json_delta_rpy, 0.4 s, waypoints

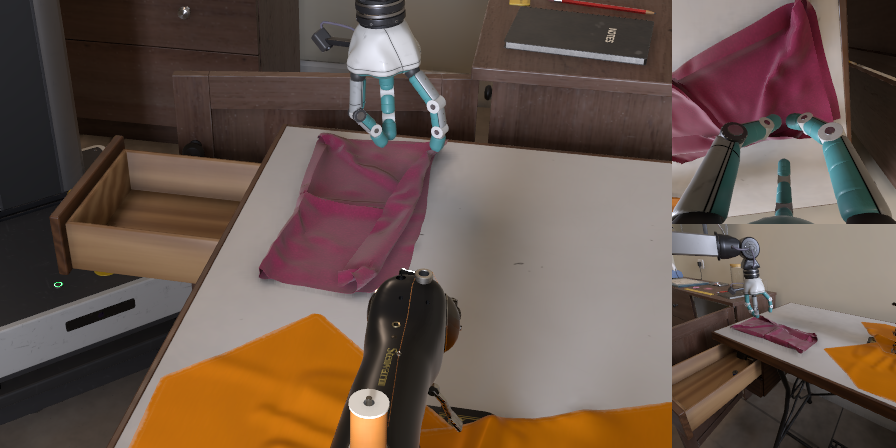R 903 213 813, 10 5 -99, 8 99 6, 44, tips 0 -12 148, 11 5 148, -56 33 146. Camera 1883 -503 1458, -71 46 -54, 54 84 0

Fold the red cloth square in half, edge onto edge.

{"arm": {"position": {"x": 18.5, "y": -22.2, "z": -0.2}, "rotation": {"roll": -0.3, "pitch": 0.4, "yaw": 2.4}, "grip": 0.23, "thumb": {"thumb_x": 0.0, "thumb_y": 1.7, "thumb_z": -0.8}, "index": {"index_x": -1.7, "index_y": 0.0, "index_z": -0.9}, "middle": {"middle_x": 13.3, "middle_y": -7.9, "middle_z": 1.0}}}
